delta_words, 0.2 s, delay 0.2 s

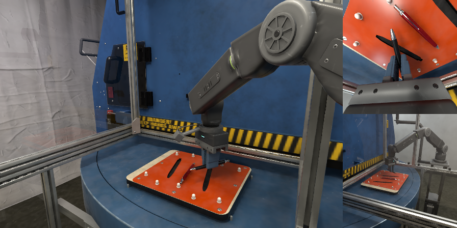R 114 268 562, 0 100 0, -42 0 91, 10. Camera 345, 0 20 98, 100 2 0

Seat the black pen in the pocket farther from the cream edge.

R left 4 down 7 away 4 ccw 18 close 2
